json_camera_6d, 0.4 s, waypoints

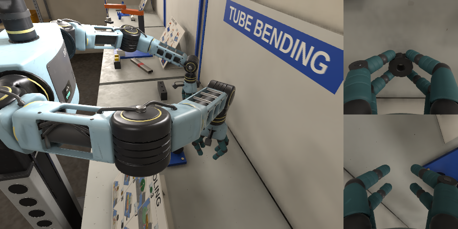R 125 119 700, -2 79 62, -94 -22 26, 32, tips 18 -24 131, 19 24 131, -19 24 131, -19 -24 131. L 89 -62 1109, -1 79 62, -20 -61 77, 15, tips 20 15 130, 19 -16 130, -19 -16 130, -19 17 130. Base. Camera 685, 2 -79 -62
{"right": {"position": [0.125, 0.119, 0.700], "rotation": [-0.340, 0.577, -0.743, -0.940, -0.224, 0.256], "gripper": 0.032, "thumb": [0.018, -0.024, 0.131], "index": [0.019, 0.024, 0.131], "middle": [-0.019, 0.024, 0.131], "ring": [-0.019, -0.024, 0.131]}, "left": {"position": [0.089, -0.062, 1.109], "rotation": [-0.979, 0.116, -0.169, -0.205, -0.608, 0.767], "gripper": 0.015, "thumb": [0.020, 0.015, 0.130], "index": [0.019, -0.016, 0.130], "middle": [-0.019, -0.016, 0.130], "ring": [-0.019, 0.017, 0.130]}, "base": [0.000, 0.000, 0.000]}

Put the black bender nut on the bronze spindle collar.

{"right": {"position": [0.125, 0.119, 0.700], "rotation": [-0.340, 0.577, -0.743, -0.940, -0.223, 0.257], "gripper": 0.032, "thumb": [0.018, -0.024, 0.130], "index": [0.019, 0.024, 0.131], "middle": [-0.019, 0.024, 0.131], "ring": [-0.019, -0.024, 0.131]}, "left": {"position": [0.058, -0.106, 1.024], "rotation": [-0.983, 0.098, -0.155, -0.183, -0.607, 0.773], "gripper": 0.000, "thumb": [0.018, -0.005, 0.120], "index": [0.019, 0.016, 0.111], "middle": [-0.019, 0.016, 0.111], "ring": [-0.019, -0.016, 0.111]}, "base": [0.000, 0.000, 0.000]}
